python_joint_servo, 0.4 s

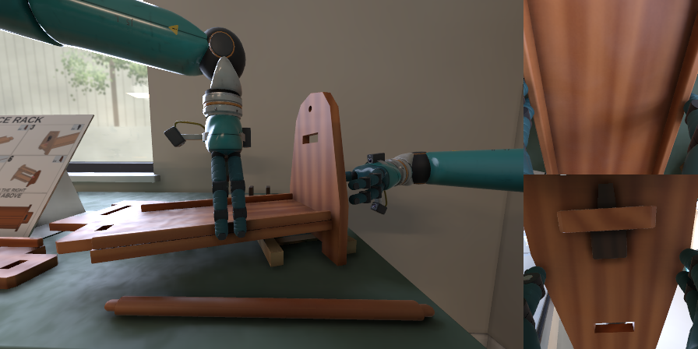R joints 54 71 -24 89 -26 75 1, 490 -192 106, -12 99 -12, -99 -12 0, 126, tips 0 -72 146, 12 71 147, -12 71 147. L joints 130 45 -86 103 -79 80 92, 468 2 74, 1 -1 -100, 99 12 1, 126, tips 0 76 145, 12 -78 144, -12 -78 144. Torso joints 325. Base. Head -9 6. Camera 179 -14 160, 98 -15 -10, -15 -99 0
right.servo_j([0.949, 1.235, -0.412, 1.557, -0.456, 1.301, 0.009])
right.gripper.move(0.126)
right.move_thumb(0.000, -0.072, 0.146)
right.move_index(0.012, 0.071, 0.147)
right.move_middle(-0.012, 0.071, 0.147)
left.servo_j([2.261, 0.786, -1.508, 1.800, -1.387, 1.403, 1.601])
left.gripper.move(0.126)
left.move_thumb(0.000, 0.076, 0.145)
left.move_index(0.012, -0.078, 0.144)
left.move_middle(-0.012, -0.078, 0.144)
torso.move(0.325)
base.move(0.000, 0.000, 0.000)
head.move(-0.150, 0.100)

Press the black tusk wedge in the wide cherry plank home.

right.servo_j([0.949, 1.257, -0.372, 1.574, -0.401, 1.308, 0.039])
right.move_thumb(0.000, -0.076, 0.145)
right.move_index(0.012, 0.073, 0.147)
right.move_middle(-0.012, 0.073, 0.147)
left.servo_j([2.263, 0.787, -1.507, 1.800, -1.386, 1.405, 1.605])
left.gripper.move(0.122)
left.move_thumb(0.000, 0.048, 0.152)
left.move_index(0.012, -0.065, 0.149)
left.move_middle(-0.012, -0.047, 0.152)
